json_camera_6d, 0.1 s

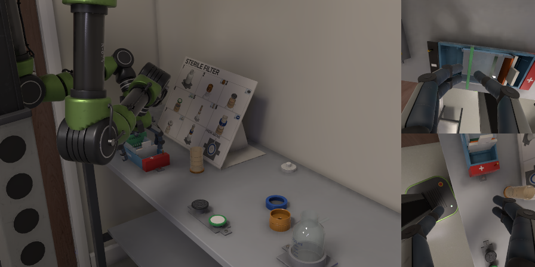R -173 47 1453, 7 74 67, 88 -36 31, 90, tips 0 -54 145, 12 53 147, -12 53 147. L -229 -11 1689, -2 89 45, 58 38 -72, 20, tips 0 19 145, 12 -18 147, -12 -18 147. Base. Camera 1532, -3 -92 -39
{"right": {"position": [-0.173, 0.047, 1.453], "rotation": [-0.469, -0.565, 0.679, 0.880, -0.361, 0.308], "gripper": 0.090, "thumb": [0.000, -0.054, 0.145], "index": [0.012, 0.053, 0.147], "middle": [-0.012, 0.053, 0.147]}, "left": {"position": [-0.229, -0.011, 1.689], "rotation": [0.813, -0.249, 0.527, 0.582, 0.377, -0.720], "gripper": 0.020, "thumb": [0.000, 0.019, 0.145], "index": [0.012, -0.018, 0.147], "middle": [-0.012, -0.018, 0.147]}, "base": [0.000, 0.000, 0.000]}

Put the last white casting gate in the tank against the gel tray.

{"right": {"position": [-0.173, 0.047, 1.453], "rotation": [-0.469, -0.565, 0.679, 0.880, -0.361, 0.307], "gripper": 0.091, "thumb": [0.000, -0.055, 0.145], "index": [0.012, 0.053, 0.147], "middle": [-0.012, 0.053, 0.147]}, "left": {"position": [-0.234, -0.044, 1.706], "rotation": [0.699, -0.297, 0.650, 0.714, 0.329, -0.618], "gripper": 0.021, "thumb": [0.000, 0.020, 0.145], "index": [0.012, -0.019, 0.147], "middle": [-0.012, -0.018, 0.147]}, "base": [0.000, 0.000, 0.001]}
